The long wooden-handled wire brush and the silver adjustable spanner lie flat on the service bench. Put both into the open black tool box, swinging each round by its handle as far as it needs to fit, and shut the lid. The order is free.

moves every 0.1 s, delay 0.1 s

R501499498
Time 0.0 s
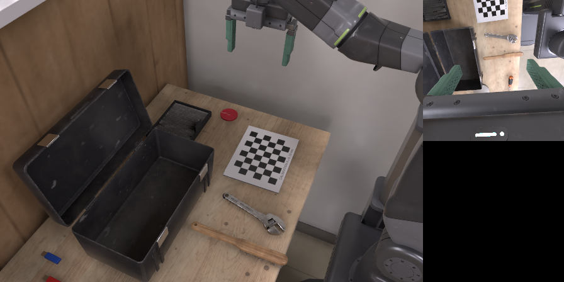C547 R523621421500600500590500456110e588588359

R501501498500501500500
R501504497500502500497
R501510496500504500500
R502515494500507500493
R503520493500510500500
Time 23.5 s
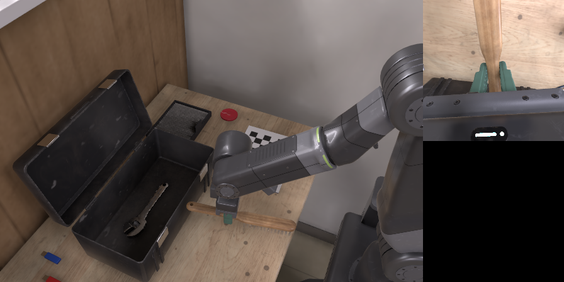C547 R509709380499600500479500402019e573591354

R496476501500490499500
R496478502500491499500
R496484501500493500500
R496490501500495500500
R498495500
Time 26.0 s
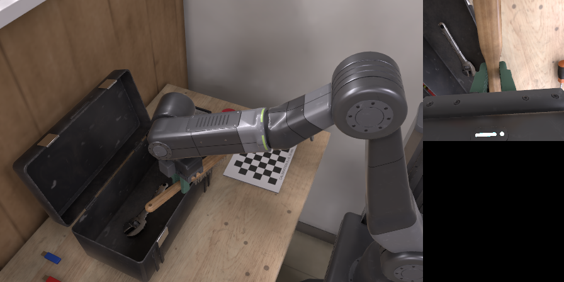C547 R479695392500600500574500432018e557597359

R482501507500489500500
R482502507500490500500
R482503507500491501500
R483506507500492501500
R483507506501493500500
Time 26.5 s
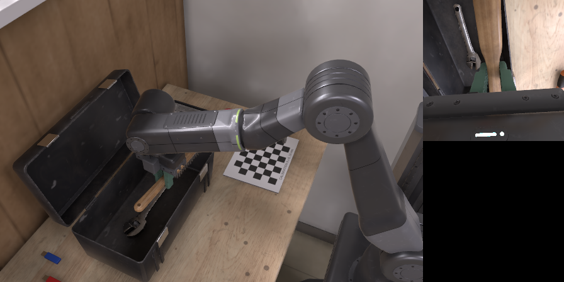C547 R468697397500600499586500448018e548603362

R485510505501495500500
R487513504500496500500
R490516504
R493518503
R496519501
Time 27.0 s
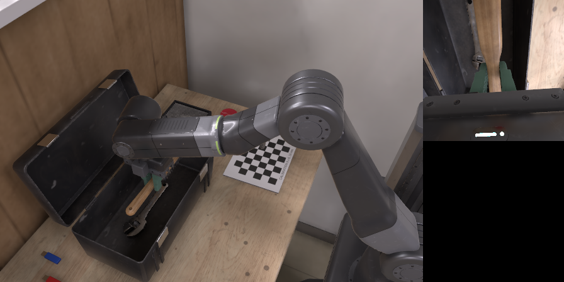C547 R461704400500600499589499455018e539609364

R498519500501499501500
R499519500
R500518500
R500516500
R501513500
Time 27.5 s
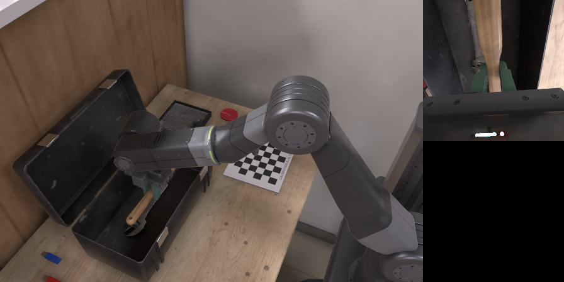C547 R460715400500600500590500456018e535613365

R501509499
R501504499
R501501499
hold
hold
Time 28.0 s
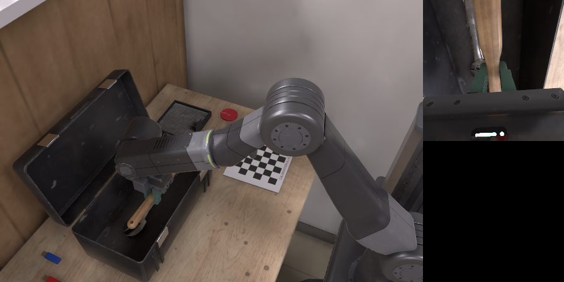C547 R460719400500600500590500456018e533614366

hold
R501503500
R501507500
R501513500
R501516500
R501518500
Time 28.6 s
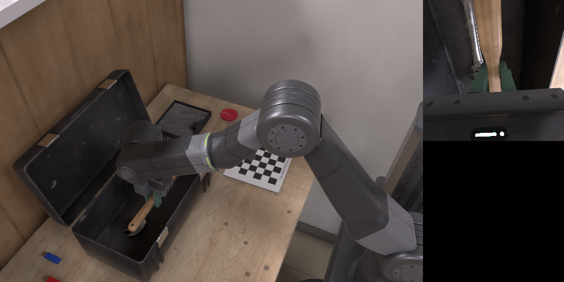C547 R460723400500600500590500456018e532615366

R501517499
R501517499
R500517499501500499500
R500517500
R500517500
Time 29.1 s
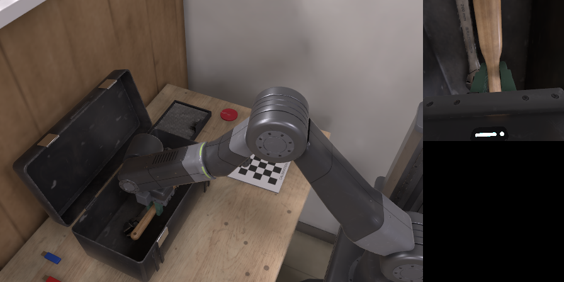C547 R459733400501600500590500456018e528619367

R502514500
R502509500
hold
hold
hold
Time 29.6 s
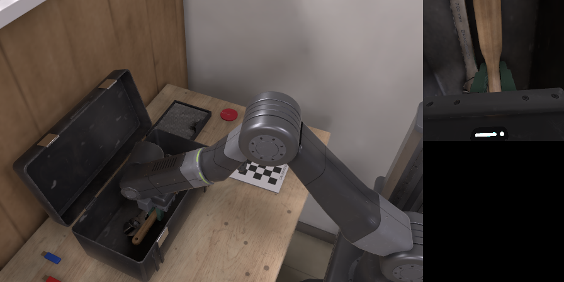C547 R460739400501600500590500456018e525623368

hold
R501500499500500500519
hold
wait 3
R500499500
hold
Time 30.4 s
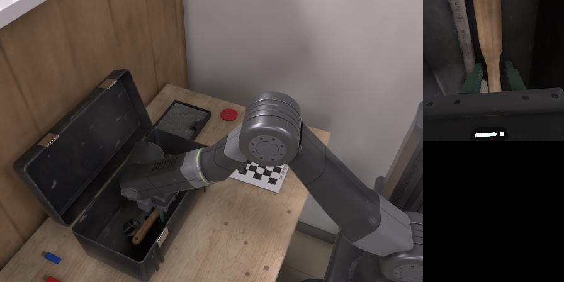C547 R460739400501600500590500456037e525623368

hold
hold
R501496499
R501492499
R501485499
R501479499
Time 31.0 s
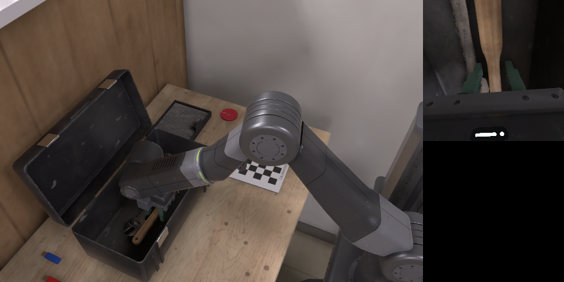C547 R459737400501600500590499456037e526622367

R501473500
R501470500
R500468501
R500467501
R499466501
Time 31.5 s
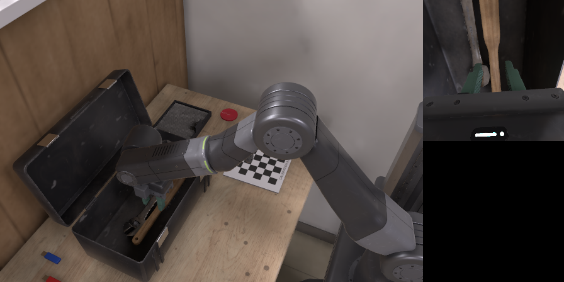C547 R459723400500600500590500456037e531616366

R500466501500500501503
R499466502501500503500
R499467503502500504515
R498467503503500506500
R497467503503500507528
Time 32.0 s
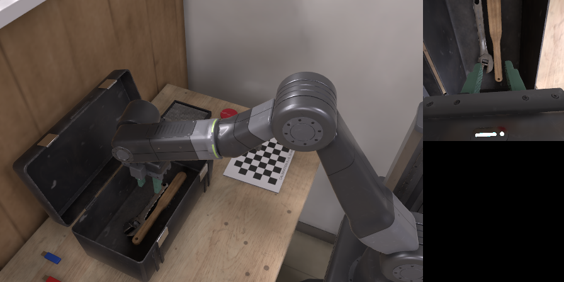C547 R459705402497600502590504456037e538610365

R497466504503500507500
R496466505503500507514
R495467506503500507500
R494467506503500507513
R492467507504500507500
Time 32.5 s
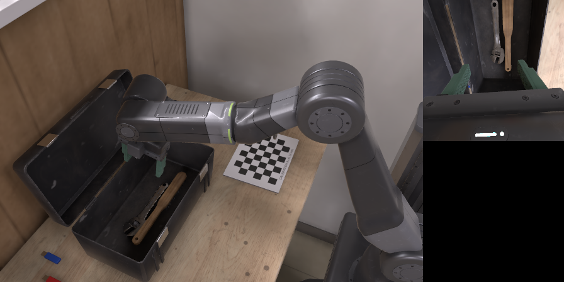C547 R456687404484598507588518456079e547604363

R490468508504500507513
R488469509503500507500
R486470510503500507504
R483472512503500507500
R480476513503500507500
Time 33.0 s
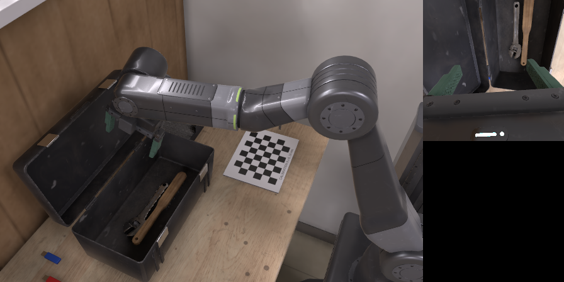C547 R450671409472595513585531458110e550602363

R477482514503500506500
R476487514503500505500
R477493512502500504500
R481497509
R487499506
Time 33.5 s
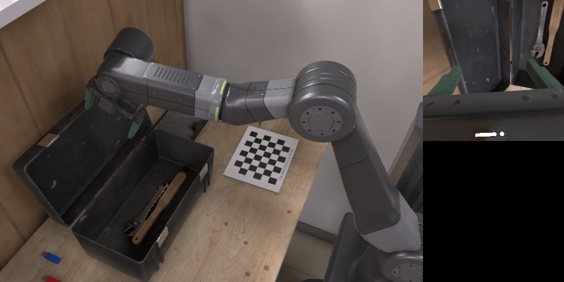C547 R438662417463591518582541460110e543606366

R492499504
hold
hold
hold
hold
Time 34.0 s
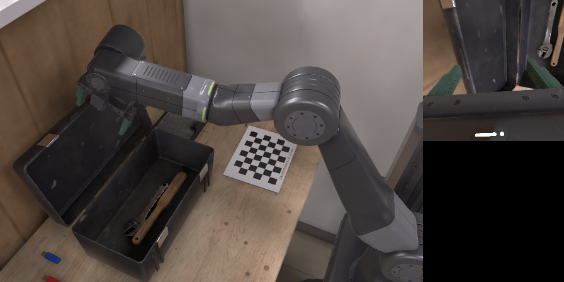C547 R433662419462591518581542460110e539610368

R497499500
R493499502501500501493
R488500505
R484501507500500500488
R482503508
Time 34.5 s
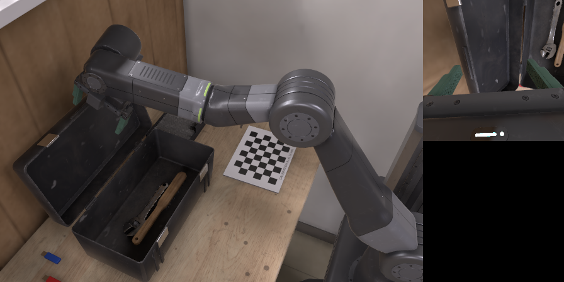C547 R430662420461590519581543460105e536612368

R482506508500500500494
R484509508
R485512507501500501496
R488515506
R490516504500500500500
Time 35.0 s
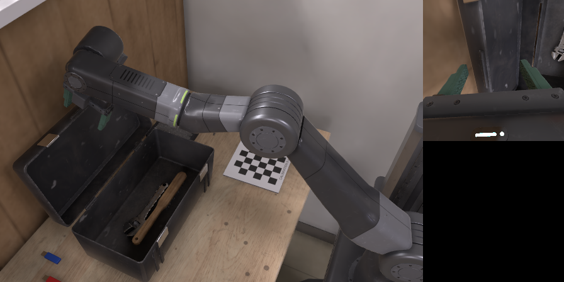C547 R421666425462590519581543460088e526623372

R492516504
R494516503
R497512502
R498507500
R499503499
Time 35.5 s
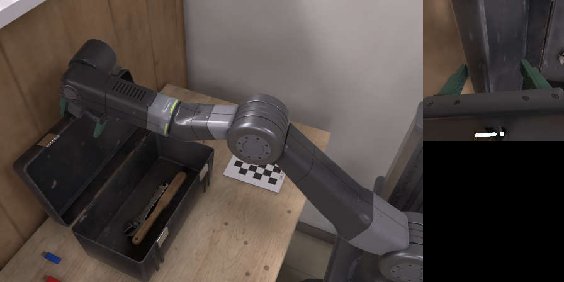C547 R416675427462591519581542460088e521629374

hold
hold
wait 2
R502499500
hold
R502499499
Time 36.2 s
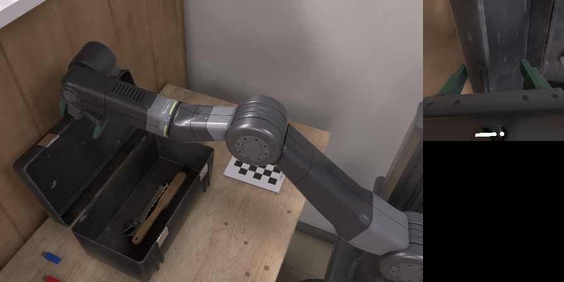C547 R416675428462591519581543460088e521630374

hold
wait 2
R502499499
R503500499500500500497
R505499498
R506498497
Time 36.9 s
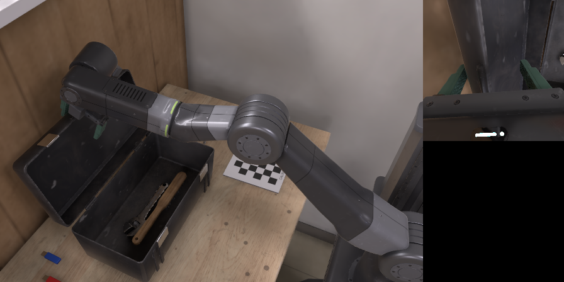C547 R416676427462591519581542460088e521629374

R507496497
R508496496500500500497
R509495495
R511495495500500500497
R512494495
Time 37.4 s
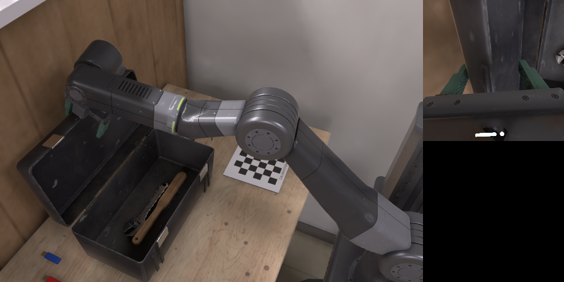C547 R419673426461590519581543460080e525624373

R513493494501500500497
R513493494501501501500
R513493494501501502497
R513493494501500502500
R513494493501500502497
